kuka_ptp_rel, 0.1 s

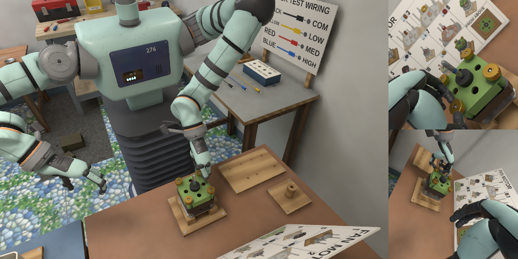R joints 41 85 -26 121 121 -71 3, 423 -253 212, 0 0 -100, 51 86 0, 65, tips 12 1 104, 20 78 105, 5 79 105. L joints 122 31 -122 120 70 -66 149, 443 34 114, 0 0 -100, -100 1 0, 7, tips 14 -25 90, 15 -52 92, 5 -36 59. Torso joints 246. Base. Camera 833 -146 664, -69 30 -66, 43 90 -5

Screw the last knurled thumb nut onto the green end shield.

R: GRIP(64.8)
L: PTP_REL {A1 -1.16, A2 2.61, A3 0.06, A4 0.68, A5 -5.48, A6 4.12, A7 -6.78}
L: GRIP(0.0)
L: SET_middle({middle_x 0.0, middle_y 0.0, middle_z -1.3})
